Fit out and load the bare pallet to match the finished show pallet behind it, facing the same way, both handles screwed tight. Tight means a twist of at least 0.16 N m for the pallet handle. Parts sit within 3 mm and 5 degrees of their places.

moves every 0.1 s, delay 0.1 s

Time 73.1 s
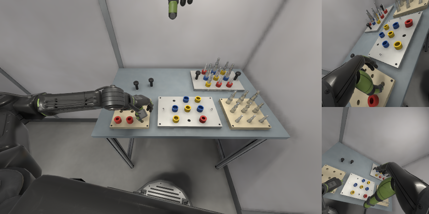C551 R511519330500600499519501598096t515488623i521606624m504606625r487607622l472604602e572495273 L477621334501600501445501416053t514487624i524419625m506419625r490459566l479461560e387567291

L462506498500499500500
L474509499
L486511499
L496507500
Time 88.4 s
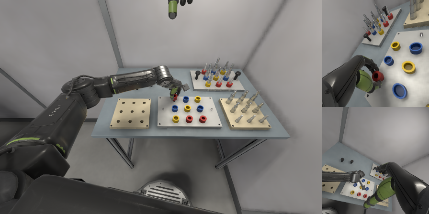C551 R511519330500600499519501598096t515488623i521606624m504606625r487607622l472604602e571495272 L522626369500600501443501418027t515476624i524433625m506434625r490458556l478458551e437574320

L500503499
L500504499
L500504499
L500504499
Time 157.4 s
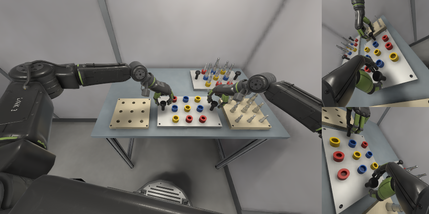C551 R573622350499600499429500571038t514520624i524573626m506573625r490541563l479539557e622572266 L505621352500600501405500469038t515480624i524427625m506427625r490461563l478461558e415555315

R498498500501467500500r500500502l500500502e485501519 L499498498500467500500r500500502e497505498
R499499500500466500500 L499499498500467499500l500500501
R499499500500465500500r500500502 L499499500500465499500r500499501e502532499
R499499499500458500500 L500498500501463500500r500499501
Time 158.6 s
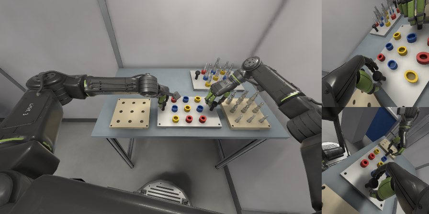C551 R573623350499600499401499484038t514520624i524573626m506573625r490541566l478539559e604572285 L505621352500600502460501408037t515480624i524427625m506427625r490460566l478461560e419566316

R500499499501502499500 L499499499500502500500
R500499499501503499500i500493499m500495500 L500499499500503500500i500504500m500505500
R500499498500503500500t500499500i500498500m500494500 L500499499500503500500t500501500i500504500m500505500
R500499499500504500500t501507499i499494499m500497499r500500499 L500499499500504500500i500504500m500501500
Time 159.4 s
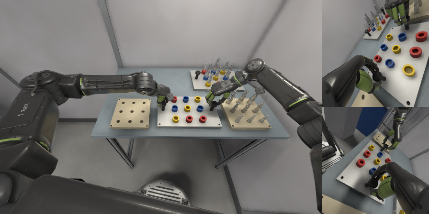C551 R573622350500600499401500517027t514525625i524567626m506567625r490541563l479540557e612573277 L505621352500600501432500426028t516475624i524432625m506433626r490460565l479461559e415564315

R500499499501538501500t503517495m500493497l501500498 L500499499500538500500t501484496i499508498m500509497r500500497
R500499499501536501500t504519495i498488497m499492497r500500497l500500498 L500499500500536500500t501484495i499509497m500510496r500500497l501499497
R501499499500536500500l500500498 L500498500500536500500t500484496
R500499499500537500500t503514497i498491498m500495499r500501497l500500498 L500498500500537500500r500500497
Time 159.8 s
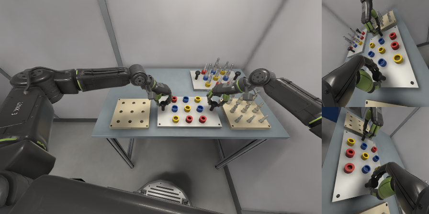C551 R573623350499600499425500566026t514526624i525567626m506566625r490541560l479540554e621573267 L505622352499600500404499473027t516475624i524432625m506433625r490460561l479460555e415563315

R500499498500538500500i498490497r500501497l500501498 L500498499500538499500r500500497l500500498e519509508
R500499498500539500500t503516496i497489497m500494498l500501498 L500498499500539499500
R500500498500540500500t504518495i497488496m500493497r500501498l500501498 L500498499500540499500i499508498r500499497l500500498
R500500498500541500500t504520494i497487496m500492497 L500498499500542500500
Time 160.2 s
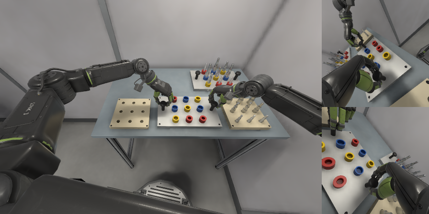C551 R573622350499600500473500596027t514526624i524567626m506567625r490542557l478541552e624572263 L505622352500600500405500530027t516475624i524433625m506433625r491460558l479460553e424567318

R500500499500545500500r500501499 L501498499500546500500e546501511
R499499499500551500500 L501498499500551501500r499499499l500499499
R499499499500553500500 L501498498500549501500
R499499499500550499500 L500498498500541500500
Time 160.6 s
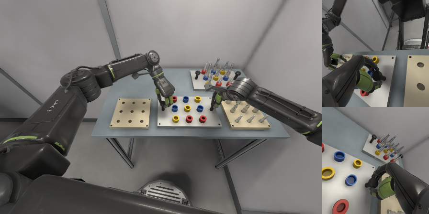C551 R573622350498600501544500590027t514525624i524567626m506566625r490542556l478541551e617575271 L506621352499600500447500585027t516475624i524432625m506434625r490459557l479459552e445567322

R499499499500536499500 L500498498500528500500t499483495r500498499l500499499
R499499499500517499500
hold
R500499499499500500500
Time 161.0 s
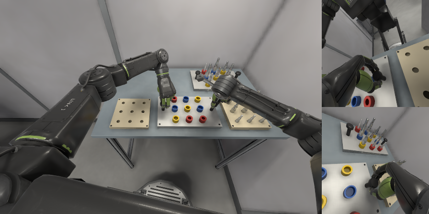C551 R573623349499600501570500571027t514525624i524567626m506566625r490542556l478541551e611578277 L506621352500600500469500595027t516475624i524432625m506434625r490457556l478458551e453567322

Rt504514497i499490498m500496499r499501499
Lt498484496m500508497
R500499499500499500500t502507499i499495499m500498499r500500499 Lt499492498i499504499m500504498
R500499499500497500500t499500500i499500500m500500499r501499500 L500498499500497501500t500501500i500499500m500499500
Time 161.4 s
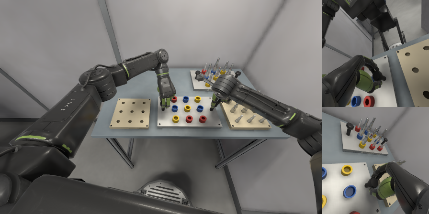C551 R573622349499600500569500572028t515524625i524567626m506566625r490543556l478541551e611577277 L506621352500600500468500595028t516475624i524432625m507433625r490457556l478458551e453567322

R500499499500482500500t500498500i499503500m500502500 L500498499501482501500t500502500i500497500m500498500e482500500
R500499500500461500500t500496500i500504500m500504500 L499498499501461501500t500504500i500496500m500496500
R499499499500449500500t500496499i500506499m500506500r500499502l500499502e526489472 L498499499500449500500e443502495
R499499499500447500500t500496499m500505500r500499506l500499503 L498499498500447500500
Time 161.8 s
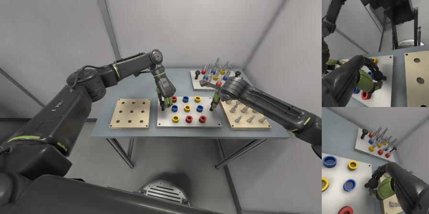C551 R573623350499600499518501598037t515520624i524572626m506571625r491541557l478541552e619575269 L506621352499600500421499562035t516479624i524428625m507429625r490457556l478458551e437567321

R499498499500450501500t500499500i500502500l501497504e516484483 L498498498500450500500m500497500r500501504l500501503
R500498500500455501500r499499504l501499505 L498499499500455499500t499500500i500499500
R500498500501459501500i500499500r499500502 L498500500501458499500t499500500r500502507l501502506e468487490
R499498500501462501500t500501500r500500502l500500503 L499500499501462500500l500501504
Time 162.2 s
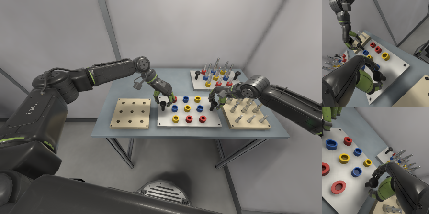C551 R573623350500600499455501589039t515519624i524573626m506573625r490541563l479539557e624570264 L505622353499600501400499500037t516479624i524427625m507427625r490459561l478460555e419564317

R500497500501464501500r500500502 L499499498500465499500r500500503l500500503
R499498500500466501500r500500502l500500502 L499499498500466499500r500500502l500500502
R499499499500466500500r500500502 L499499498500466500500r500500502e494495497
R498499499501465500500 L500499498500466500500e497509498
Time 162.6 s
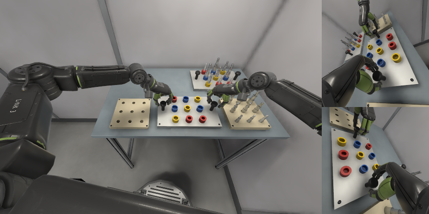C551 R573623350499600499420500561038t515520624i524573625m506573625r490541565l479539559e620572268 L505622352499600501410500457038t515479624i524427625m507427625r490459564l478460558e414559315

R499499499501464500500 L499499499500464499500r500500502l501500501e500523498
R499500499500461500500 L499499500500463499500r500501501e506527500
R499498500500455500500 L499497500501461500500l500500501
R499498499500457500500 L499499500501466500500
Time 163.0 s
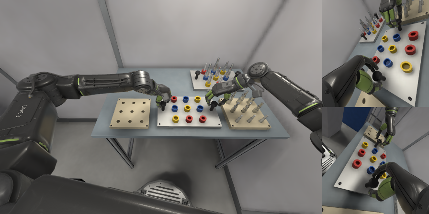C551 R573623350499600499400499505038t515520624i524573625m506573625r490541566l479539559e610572280 L505621352500600501445501416038t515479624i524427625m507427625r490460566l479461559e416568315

R499498499500475500500 L500499499501481500500
L500499499500494500500
hold
R500499497
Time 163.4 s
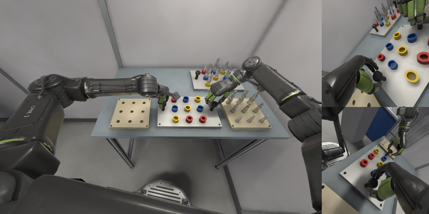C551 R573622350498600499401498483038t515520624i524573625m506573625r490541566l479539559e604571285 L505621352501600502461502408038t515479624i524427625m507427625r490460566l478461559e419569316

hold
L500499499
Rt500505500i500495500m500496500 Lt500496500i500504500m500505500
R499499499500501499500 L500499499500501500500
R499499499500502499500t500505500i500495500m500495500 L500499498500502501500i500504500m500505500
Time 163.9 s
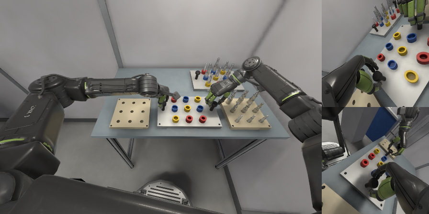C551 R573623350499600499401499484032t515523624i524569625m506570625r490541566l479539559e605571284 L505621352501600501460501408032t515477624i524430625m507430625r490460566l478461559e419569316

R500499499500503500500t500499500i500495500m500495500 L499499499500503501500t500501500i500504500m500505500
R500499499500503500500t500499500i500499500 L499499499500503500500i500504500
R500499499500505500500t501505499i499497499m500499499 L499499499500504499500i500504500m499500500
R500499499500512500500t501513497i499494498m500496498r500500498l500500498 L499499499500512500500t500494499i499502499m500502498l501500500
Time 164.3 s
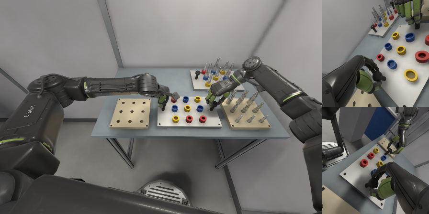C551 R573623350499600499401499488030t514522624i524568626m507567625r490541566l479539559e606572283 L505621352500600501456501410031t516478624i524432625m507433626r490460566l478461559e418569315

R500499499501526500500t502520495i499491497m499493497r500500497l501500497e522502480 L500500498500527500500t501486497i499505498m500506497r500500497l501500498e489491496
R501499499501537500500m499492497 L500500498500538500500t501481496i498508498m500509497
R500498499501540500500i498490498r500500497l501501497 L500499498500540500500r500500497l501500497
R500498499500539500500r500500497 L500499499500538500500i499509498r500500497
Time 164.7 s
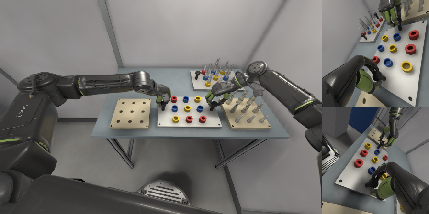C551 R573623350500600499404500529027t514526624i524567625m506567625r490541563l479539557e617573273 L505622352500600501423500436027t516475624i524432625m506433625r490460563l479461557e413565314

R500499499500538501500t502516496m500493498l500500498e518494479 L500499500500537500500r500500497l500500498
R500499499501538501500t501512497i499493498m500495498r500500497l500500498 L500499499500538500500r500500497l500500498
R500499499500538500500m500495499l500500498 L500499499500539500500r500500497l500500498e516505507
R500499499500538500500t502514497i499492498m500494498r500501497l500501498e506498491 L500499499500539499500
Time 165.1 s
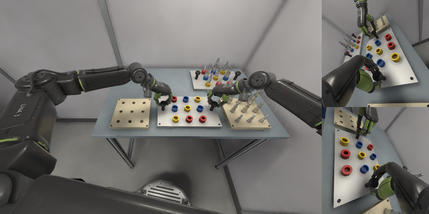C551 R573622350499600500435500576027t514526624i524567625m506567625r490541559l479540554e623570265 L505622353499600501401499487027t516475624i524432625m506433625r490460560l479460555e417566316

R500499499500539500500t502516496i499491498m500493498l500501498 L500499499500539499500t500484496r500499498l500499498
R500499499500539500500t502518495i498490497m500492497 L500499498500539500500
R500499499500541500500r499501499l500501499 L500499498500541501500
R500499499500547500500r499501499l500501499 L500499499500547501500r499499498l500499498e550499511
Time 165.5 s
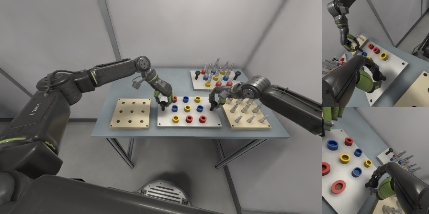C551 R573623350499600500487500599027t514526624i524567625m506567625r490541557l479541552e623571265 L505622352500600500410500544027t516475624i524432625m506434625r490460558l479460553e430569320

R500499499500552500500 L500499499500551500500
R500499499500552499500 L500499498500546500500
R500499499500546499500 L500499498500536500500r500498499
R500498499500528499500 L500498498501521501500
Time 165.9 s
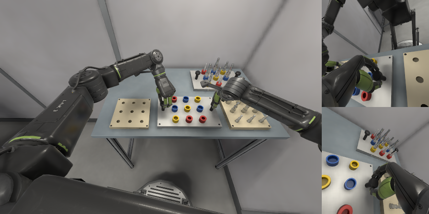C551 R573623350499600500558501582027t514525624i524567625m506567625r490542556l478542551e613575276 L506621352500600500458500591027t516475624i524433625m506434625r490459556l478459551e451568322

L500498498501507501500
Rt503515496i499492498m500494498r500501499
R500498499500500500500t503517496i499491498
Rt502514497i499493498m500495498 Lt499487497i499506498m500506498
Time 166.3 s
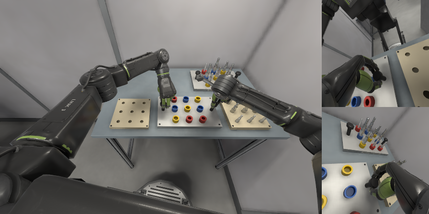C551 R573623349499600500570500571027t514525624i524567625m506567625r490543556l478542551e611576277 L506621352499600500469500595027t516475624i524433625m506434625r490457556l478459551e453567322

R500498499500498500500t500505499i499498499m500498499r500499500 L499499499500498500500t500496499i500502499m500502499
R500499499500492500500t500499500i500501500m500501500 L499499499500493500500t500501500i500499500m500499500e496497501
R501499499500474500500t500497500i500503500m500503500e517492485 L499499499501474500500t500503500i500497500m500497500
R500499499500456500500t499496500i500504500m500504500 L499499499501455500500t500504500i500495500m500496500
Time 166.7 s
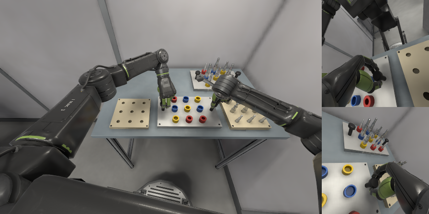C551 R573623350499600500562501578030t515524624i524568625m506568625r490542556l478542551e614574274 L506621352499600500460499592030t516477624i524431625m506433625r490457556l478459551e447567322

R499499499500447500500 L498499499500447500500m500496500
R498499499500446501500m500502500r500500501l500500501e520488476 L498498499500447499500i500498500m500496500r500501501l500501501e446502489
R499499499500452501500t500499500i500501500m500502500r500499502l500499501 L498499499500452499500r500501502l501502502
R500498500501459501500t501500500i500501500r500499506l501498505 L498499500500458499500t499500500r500502506l500502505e466493490
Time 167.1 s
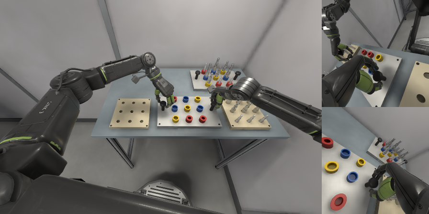C551 R573623350500600499492501600037t514520624i524572625m506571625r490542556l478542551e623570265 L506621352499600500408499539037t516480624i524427625m506428625r490458556l478459551e425568318

R500499500501462501500r500499505l500499503 L499500500500461499500i499500500r500501505e474487492
R500498500501463501500l501498506 L499499499501463499500l500500503
R499498500500464501500r500500502 L499499498501465499500r500500502l501500502
R498499499500465501500r500500502l501499504 L499499498500466499500r500500502
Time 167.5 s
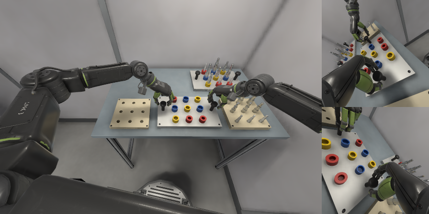C551 R574623350499600499440500580038t515520624i524573625m506573625r490541562l478539557e623570265 L505622352499600501402500483038t515480624i524427625m506427625r490459562l478461556e415562315

R498499499500465500500r500500502 L499499498499465500500r500500502l500500502e494502497
R499499499500463500500r500500502 L499499498500464500500r500500502l500500502e498520497
R499499499500462500500r500500502 L499499500501463500500r500500502e504530498
R499499499501457500500r500500502 L499498501501461499500r500500502l501500502
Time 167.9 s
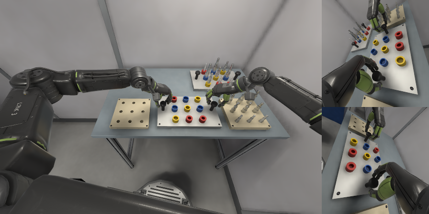C551 R573623350499600499407499538038t515520624i524573625m506573625r490540564l479539559e615572274 L505622352500600501423500436038t515480624i523427625m506427625r490459564l478461558e414567314

R498499499501453500500 L499498500500460499500
R498498499500466500500 L500498499500472500500
R499498499500486499500
R501499498500497499500
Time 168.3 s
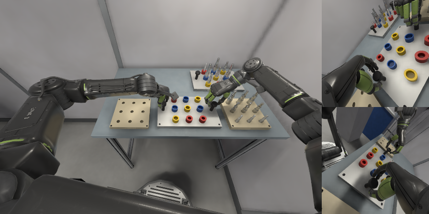C551 R573623350499600499401498484038t515520624i524573625m506573625r490540566l479539559e605571284 L505621352501600501460501408038t515480624i523427625m506427625r490459566l479461560e419571315

hold
hold
R499499499500501499500t500503500i500497500m500498500 L499500499500501500500t500497500i500502500m500503500
R499499499500502499500t500505500i500496500m500496500 L499500500500502500500t500495500i500504500m500504500
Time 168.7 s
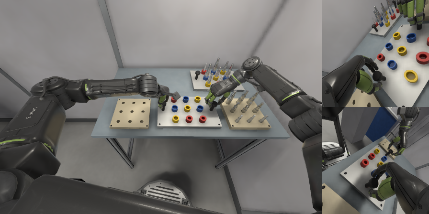C551 R573623350499600499401499484038t515520624i524573625m506573625r490540566l479539559e604571285 L505621352500600501460501408038t515480624i523427625m506427625r490459566l479461560e419571315

R500499499500503500500i500496500 L499500499500502500500m500504500
R500499499500503500500t500504500i500496500m500496500 L500499499500502500500t500496500i500504500m500504500
R499499499500504500500t500499500i500496500m500496501 L500499499500504500500t500501500i500504500m500504500
R499499498500508500500i500501500 L500499499500509500500t500499500i500499500m500499500
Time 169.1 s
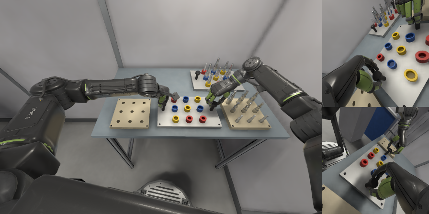C551 R573623350499600499401499488030t515524624i524569625m506568625r490540566l479539559e606571284 L505622352500600501457501410030t515476624i523431625m506432625r490459566l479461560e418571315

R500499499500522500500t501505499i499498500m500499500 L499499499500522500500t501489498i500503500m500503499r500500499l500500499
R501499499500535500500t502517497i499495499m500496498r500500498l500500498 L500499499500535500500t501479494i499507498m500507497r500500497l500500497e486487496
R501499498501540500500t503525493i498489497m500492496r500500497e529500470 L500499499500540500500t502475492i499512497m500512496
R500499498501540500500t504526492i498487496m500490495l501500497 L500498500500539500500r500500497l501500497
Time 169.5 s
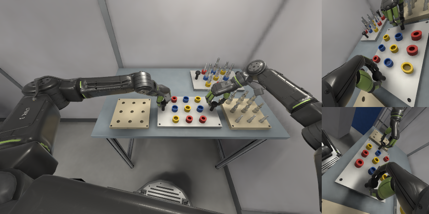C551 R573623350500600499405500532027t513526624i524568626m506567625r490540564l479539558e616572274 L505622352499600500421500438026t516473624i524432625m506432625r490459563l479461557e414567314

R499499498500538501500t504526492i498485496m499488495r500500497 L500498500500538499500t501476493i499513497m499513496r500500497l501499497
R499499499500537501500t505525492r500500497l501501497 L500498500500538499500m499512496
R499499499501538500500 L501498499500538499500t501476492r500500497l500500498
R499499498501538500500m500489496r500500497l500500498 L501498499500538500500r500500497l500500498e520506508
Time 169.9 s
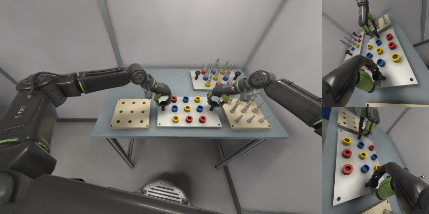C551 R573623350499600499432500573026t513527624i524568625m505566625r490540561l479540555e623570265 L505622352500600500401500483026t516474624i524433625m506433625r490459561l479460555e416568315

R499499498500539500500l500500498e502506495 L501498499500539500500
R499499499499541500500r500501497l500500498 L501498499500542500500
R499499499500543500500 L501498499500544500500t500475492r500499498l500499498
R499499499501548500500 L501498499500548500500
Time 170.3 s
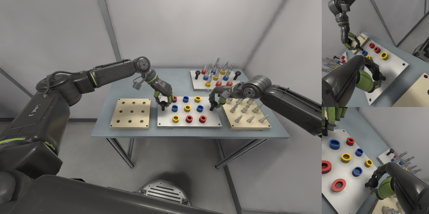C551 R573623350499600499485501599026t513526624i524568626m506566625r490541558l479540553e623572264 L505622352499600500409500541026t517474624i524433625m506434625r490459558l479460553e430570319

R499499499500552500500r499501498l500501499 L501498498500552500500e558493510
R499499499500552499500 L501498498500547500500i498512496r499499499l500499499
R499499499500548499500 L501498498500538501500
R499499499500531499500 L500498498500523501500
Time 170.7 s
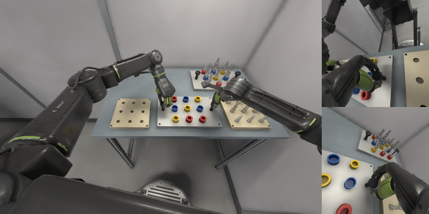C551 R573623350499600501556500583026t513526624i524567625m506566625r490542556l478541552e613577275 L506622352500600500456500590026t517474624i524433625m506434625r490458556l478459551e451568322

Rt506526492m500490496r500501499l500501499
hold
hold
R500499500499498500500t503514497i499492498m500494498 L500498498500499500500t499486496i499507498m500506498
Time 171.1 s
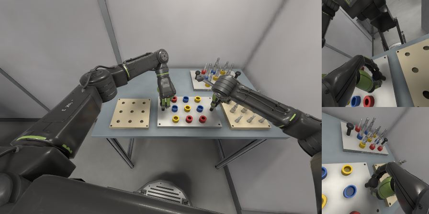C551 R573623349499600501570500572026t513526624i524567626m506566625r490543556l478542551e611578277 L506622352499600500469500595026t517474624i524433625m506434625r490458556l478458551e453568322

R500499500499493500500t500501500i500499500m500499500l500499501 L500498498500493500500t500499500i500501500m500501500
R500499500500474500500t500498500i500502500m500502500r500499500 L500498499501474501500t500502500i500498500m500498500
R500499500500455500500t500497500i500504500m500504500 L500498499501455501500t500503500i500496500m500496500e451505497
R499499499500448500500t500495500i500507500m500507500r500499502l501500502 L498499499500447500500t500505500i499494500m500494500r500501502l500501501
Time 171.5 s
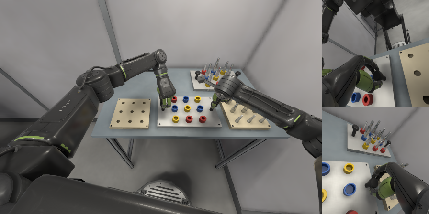C551 R573623350499600500548501588030t514523625i524569626m506567625r490542556l478541551e617576270 L506622352499600501445499583030t516476625i525431625m506432625r490458556l478458551e441569321

R499499499500447500500t501496499i500505500r500499506e520485478 L497499498499447500500t499504500r500501504l500501504e446502489
R500499499500452500500t501498500i500502500r500499505l501499505 L497499498500452499500i500498500l500501503
R501498500500457500500l500499503 L498499499501457499500t499500500r500501506l501501505e463492489
R500499500500460501500r500500502 L499500499500460500500i500501500l500500503
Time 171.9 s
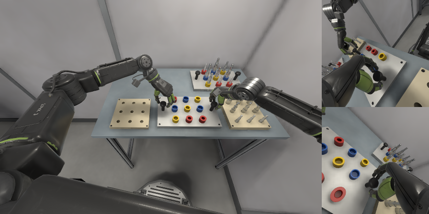C551 R573623350500600499469501595039t514519624i524574626m506573625r490541561l478540556e623571264 L506622352500600501401499516039t515481625i524426625m506427625r490459561l478460554e421568317

R500498500501462501500r500500502l500500502 L499499499500462500500r500501504l500500503e480483494
R499498500501464501500r500500502 L499500499500464500500r500500502l500500502
R499499499500464500500r500500502 L499499498500465499500r500500502e490493496
R499499499500463500500r500500502l500500502 L499499498500464499500e495511496
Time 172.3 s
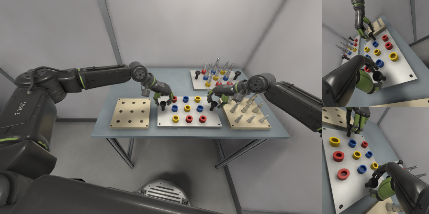C551 R573622350499600500428500570039t514520625i524574626m506573625r490540563l478540557e621572267 L505622353499600501405499468038t515480625i524427625m506427625r490460564l478460558e414562315

R499499499500462500500r500500502 L499499498500462500500l501500501e499526496
R499499499500460500500r500500502l501500501 L499499500501461500500r500500501e507531498
R499499499500455500500 L499499500501460500500
R499498499500455500500l501499501 L499498500500463500500l500501501
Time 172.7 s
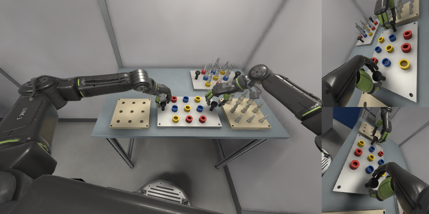C551 R573623350499600499402499518039t514520625i524574626m506573625r490540566l478540559e611573279 L505622352500600501437501423038t515480625i524427625m506427625r490460566l479460559e416573314

R498498499500471500500 L500498499500477500500
hold
hold
hold
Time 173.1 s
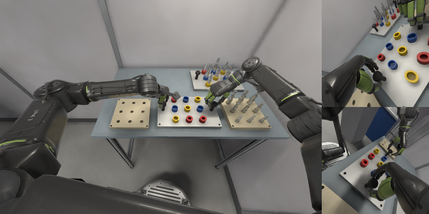C551 R573623350499600499401498483039t514520625i524574626m506573625r490540566l479539560e604572284 L505622352500600501461501408038t515480625i524427625m506427625r490460566l478461560e419574314

hold
Rt501502500i500498500m500499500 Lt500498500i500501500m501501500
R500499499500501499500t501506500i500494500m500495500 L499500500500501500500t500494500i500505500m501505500
R500499499500502499500 L499500499500502500500i500505500
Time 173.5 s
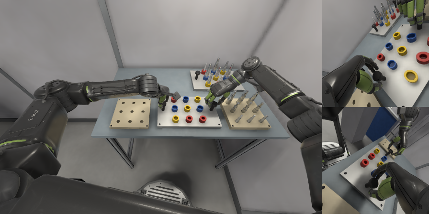C551 R573623350499600499401499484038t515521625i524573626m506573625r490540566l479539560e604572285 L505622352500600501460501408037t515479625i524428625m506427625r490460566l478461560e419574315

R500499499500502500500t500506500i500494500m500495500 L499499498500502500500t500495500i500505500m500505500
R499499499500503500500t500500499i500498500m500495500 L500499499500503500500t500499500
R499499499501504500500t500505499i499496499m500499500 L500499500500505500500t500491498i499505499m499504499r500500499l501500499
R500499499501508500500t501515496i499492498m500495498r500500498l500500498 L500499499500508500500t501481494i499509497m499508496r500500497l501500497
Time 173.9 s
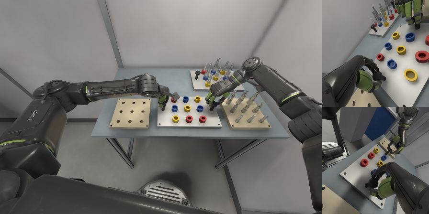C551 R573623350500600499401499488030t515523625i524568626m506567625r490540566l479539560e606572284 L505622352500600501456501410029t515476625i524432626m507432626r490460566l478461560e418574315

R500499499500520500500t502525492i498488496m500492496r500500497e517501484 L499499499500519500500t502473491i498512496m499511495
R500499499500531500500t503527492i498487496m500490496l501500497 L499499499500531500500r500500497l501500497
R500498499500536500500i498486496m500490496r500500497l501501497 L500499500500536500500i498513497m500511496r500500497l501500497
R500498499501537501500t504525492r500500497 L500499500500537500500
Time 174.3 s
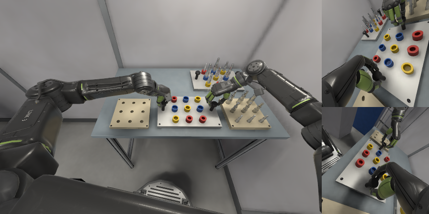C551 R573623350500600499404500528026t514526624i524567625m506567625r490540563l479539557e615573275 L505622352499600500424500435026t516474624i523432625m505433625r490460562l479461556e414571313

R500499499501537501500m500489496l500500498 L500499500500537499500t501475492r500500497l500500498
R500499499500538500500r500500497l500500498e517492480 L500499500500537499500i499513496r500500497l500500498
R500499499500538500500 L500499500500538499500
R500499499500537500500r500501497l500501498 L500499500500538500500
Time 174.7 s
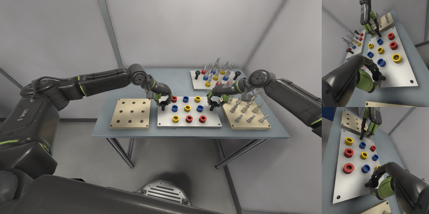C551 R573623350500600500434500575026t514526624i525567625m507567625r490540560l479540554e623570266 L505622352500600500401500485026t516474624i524433625m506433625r490461559l479461553e416571314

R500499499500537500500 L501498500501538500500r500499498l500499499
R500499499500537500500 L501498499500537500500
R500499499500538500500t505525492m499489496r500501498l500501498 L501499499500537500500
R500499499500538500500 L501499499500538500500r500499499l500499499e537497511
